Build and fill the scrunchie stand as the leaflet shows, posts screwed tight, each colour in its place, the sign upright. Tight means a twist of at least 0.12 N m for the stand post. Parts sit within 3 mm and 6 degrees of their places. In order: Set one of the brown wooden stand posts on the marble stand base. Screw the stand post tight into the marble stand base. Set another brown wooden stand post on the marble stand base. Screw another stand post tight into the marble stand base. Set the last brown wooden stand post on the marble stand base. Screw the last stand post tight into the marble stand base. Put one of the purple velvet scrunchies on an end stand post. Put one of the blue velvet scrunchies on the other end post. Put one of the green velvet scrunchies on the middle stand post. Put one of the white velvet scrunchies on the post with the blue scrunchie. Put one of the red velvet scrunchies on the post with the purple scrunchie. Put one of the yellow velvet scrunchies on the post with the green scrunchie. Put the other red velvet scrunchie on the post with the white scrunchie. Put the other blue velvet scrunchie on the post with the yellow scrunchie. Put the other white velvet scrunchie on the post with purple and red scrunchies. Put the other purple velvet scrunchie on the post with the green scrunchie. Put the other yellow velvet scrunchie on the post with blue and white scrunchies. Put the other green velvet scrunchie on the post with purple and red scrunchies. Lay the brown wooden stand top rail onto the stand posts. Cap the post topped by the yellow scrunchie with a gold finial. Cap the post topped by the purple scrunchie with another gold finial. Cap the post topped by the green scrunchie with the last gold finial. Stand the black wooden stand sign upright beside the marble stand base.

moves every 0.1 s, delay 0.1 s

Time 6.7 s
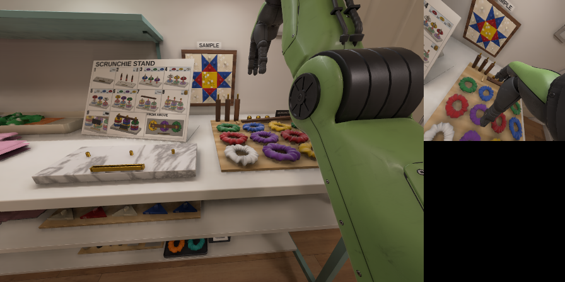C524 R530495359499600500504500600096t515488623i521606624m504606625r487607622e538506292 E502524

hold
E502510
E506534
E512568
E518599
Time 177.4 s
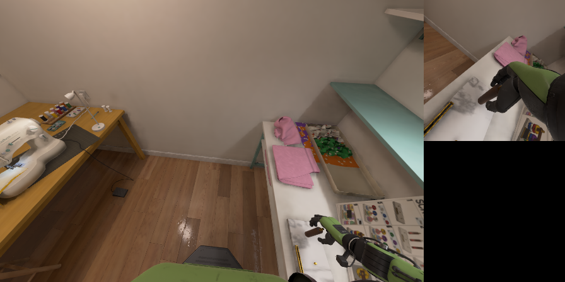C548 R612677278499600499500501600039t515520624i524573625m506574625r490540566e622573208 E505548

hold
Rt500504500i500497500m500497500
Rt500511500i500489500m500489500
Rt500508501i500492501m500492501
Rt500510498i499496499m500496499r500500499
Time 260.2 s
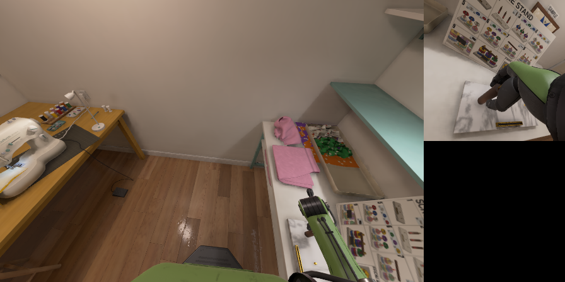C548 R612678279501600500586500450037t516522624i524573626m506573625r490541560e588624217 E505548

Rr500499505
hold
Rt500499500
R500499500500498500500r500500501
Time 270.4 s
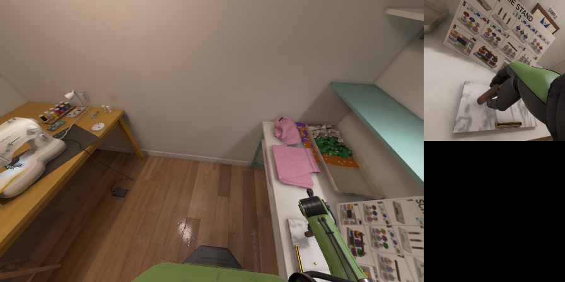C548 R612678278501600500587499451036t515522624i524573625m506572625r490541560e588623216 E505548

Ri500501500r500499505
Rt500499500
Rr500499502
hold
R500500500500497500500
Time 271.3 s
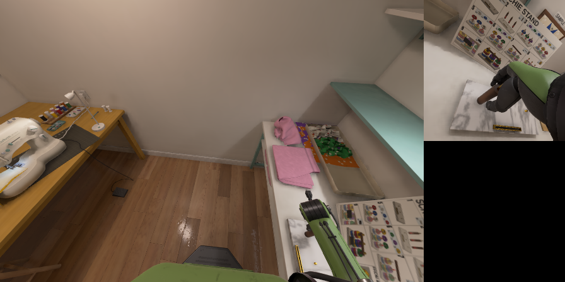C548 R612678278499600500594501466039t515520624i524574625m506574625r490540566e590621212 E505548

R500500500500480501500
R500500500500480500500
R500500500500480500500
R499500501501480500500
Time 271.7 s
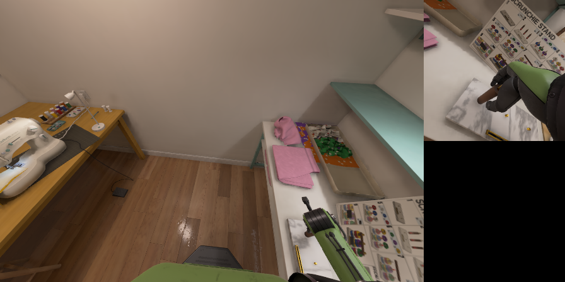C548 R612678278499600500600501496039t515520624i524574625m506574625r490540566e594616205 E505548

R500500501501480500500
R500500500500480499500
R500500500500480499500
R499500500500481499500
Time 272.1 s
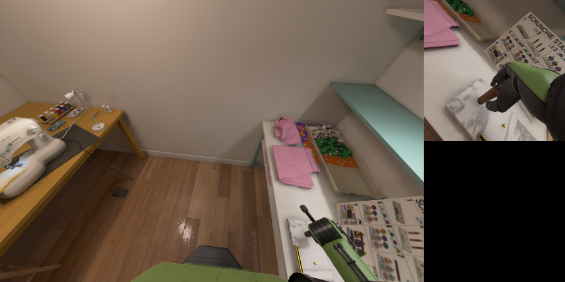C548 R612678278499600500597501525039t515520624i524574625m506574625r490540566e599609200 E505548

R499500500501481499500
R499500500501480500500
R500500500501480500500
R500500500500480500500
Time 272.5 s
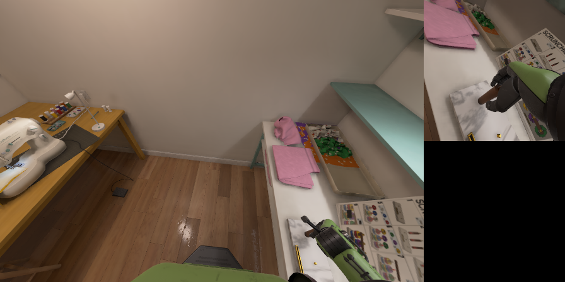C548 R612678279500600501585500552039t515520624i524574625m506574625r490540566e605601197 E505548

R500501500500480500500
R500501500500480500500
R500500500500481500500
R500500500500481500500
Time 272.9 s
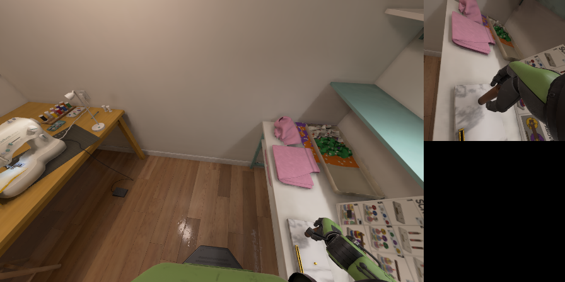C548 R612678278500600501566499575039t515520624i524574625m506574625r490540566e611592197 E505548

R500500500500480500500
R500500500500480500500
R500500500500480501500
R500500500500480501500
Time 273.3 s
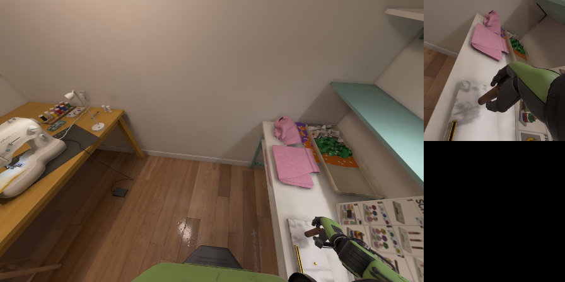C548 R612678278500600500542500591039t515520624i524574625m506574625r490540566e616583200 E505548

R500499500500480500500
R500499500500481500500
R500500500501482500500
R500500500501485500500
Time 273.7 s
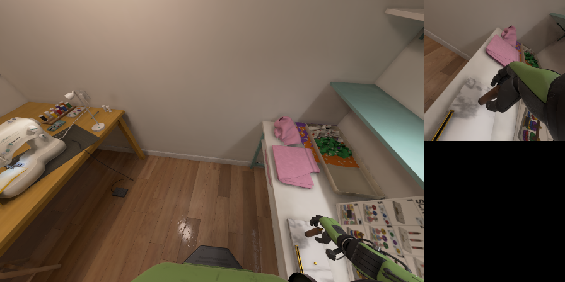C548 R612678278500600501514499599039t515520624i524574625m506574625r490540566e620577204 E505548

R500500499501489500500
hold
hold
R500499500500500500500
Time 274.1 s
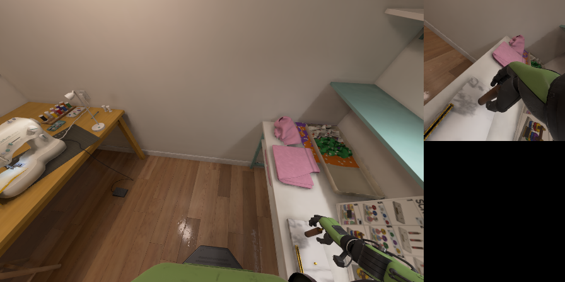C548 R612678278500600502504498600039t515520624i524574625m506574625r490540566e620576205 E505548

hold
hold
R500500500t500504500i500496500m500496500
Rt500511500i500489500m500489500
Rt501511498i499495499m500495499
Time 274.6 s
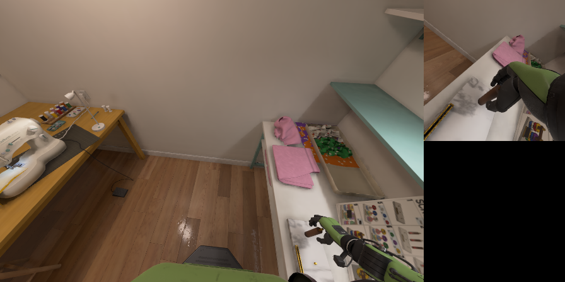C548 R612678278500600502504498600035t515522624i524572625m506572625r490540566e620576205 E505548

Rt500501500i500498500m500498500
Rt500501500i500498500m500499500
Rt501515496i499490498m500491498r500501499
Rt503533487i498482494m499483493r500500497
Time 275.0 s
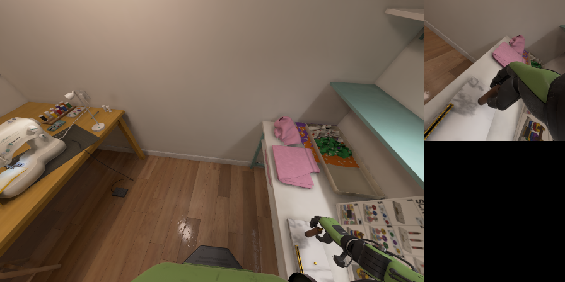C548 R612678278500600502504498600024t515528624i524566625m506566625r490540566e620576205 E505548

Rt500497501i500501501m500501501r500500501
Rt500508498i499497499m500497499r501500500
Rt502518494i498491498m500492497r500501498
Rt502525490i498488496m499489495r500500497
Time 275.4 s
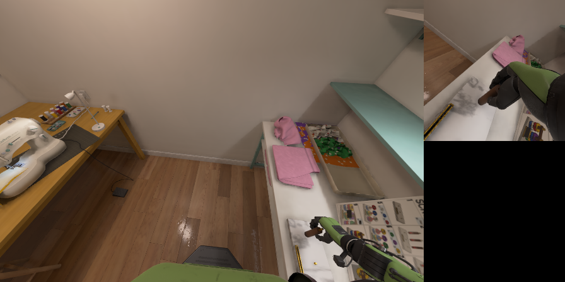C548 R612678278500600502504498600017t515531624i523563625m506564625r490540564e621576205 E505548

Rt502522492i499490497m499490496r500500497
Rt502521493i499490497r500500497
Rt502519494m500491497
Rt501517494i499491497m500492497r500500497
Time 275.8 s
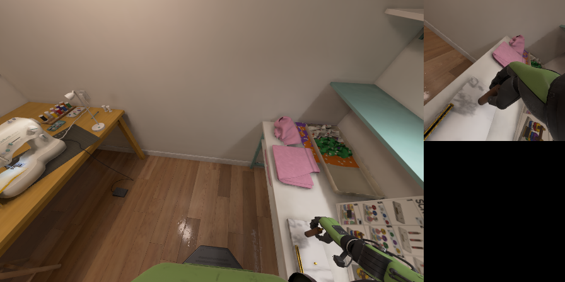C548 R612678278500600502504498600016t516532624i524563625m506563624r490541560e620576205 E505548

Rt501514496i499493498m500494498r500501497
R500500500500503500500t501513496i499494498
R499500500499508500500t500512497m500495499r500501498
R499500500499513500500t500511497i499495499r500501498
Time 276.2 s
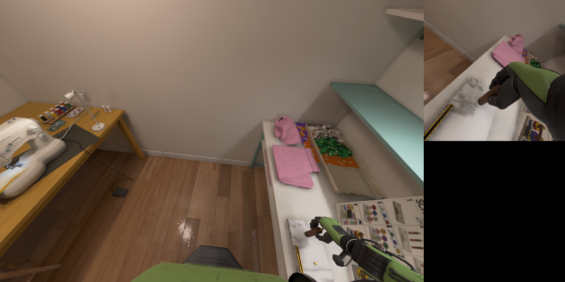C548 R612678278500600501509499600016t515531624i524562625m506563625r490542557e620577205 E505548

R500500500499517500500
R500500500499520500500t502510497i499496499m500496498r500501499
R500501500500521500500t504509498i499497499
R500501500500520500500t505507498i499498499m501496498
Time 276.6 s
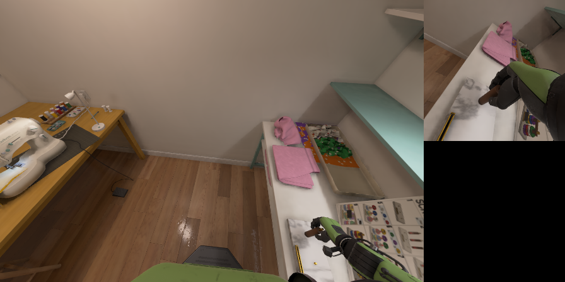C548 R612678278500600500536500593017t512531624i524562625m506563625r490543556e617581201 E505548

R500500499500520500500m501497499
R499500500500520500500i499496499m500497499
R500500500500520499500t503508498m500495499
R499499500500520499500t504510497i498493498m499494498
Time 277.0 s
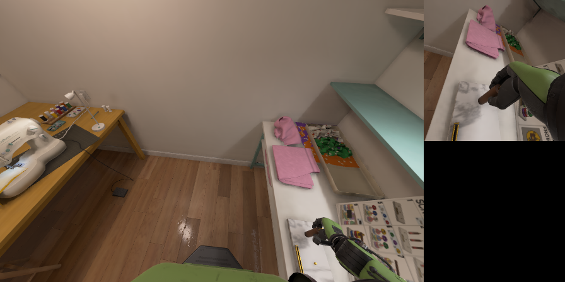C548 R612678278500600501562500579018t514531624i524563625m506564625r490543556e612589198 E505548

R499499500500520500500i498494498m500495498
R500500501500519500500t504509498
R500500500500519500500t503510497m500494497
R500499500500515500500t504513496i499493498m500493497
